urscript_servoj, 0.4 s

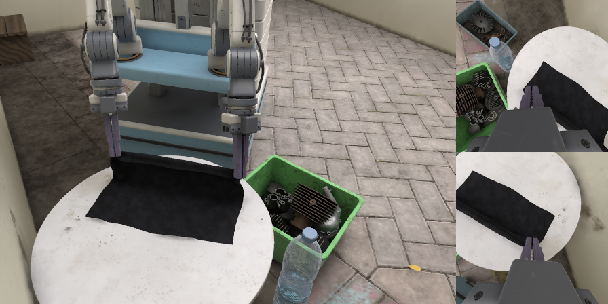R joints -23 25 114 0 16 -3, 735 6 426, 39 16 -91, 43 -90 2, 2. L joints 16 23 118 0 15 28, 736 315 428, 40 11 -91, 65 -73 20, 2. Torso joints 163. Camera 1322 392 960, -77 -14 -62, -21 98 4
servoj([-0.3970, 0.4442, 1.9843, -0.0041, 0.2767, -0.0518]) # right
rq_move(249) # right
servoj([0.2790, 0.3975, 2.0563, 0.0049, 0.2549, 0.4800]) # left
rq_move(247) # left
set_torso([0.163])

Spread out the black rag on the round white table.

servoj([-0.4376, 0.5008, 2.2072, -0.0593, -0.0004, 0.0392]) # right
rq_move(251) # right
servoj([0.3134, 0.4628, 2.2899, -0.0657, -0.0497, 0.5147]) # left
rq_move(255) # left
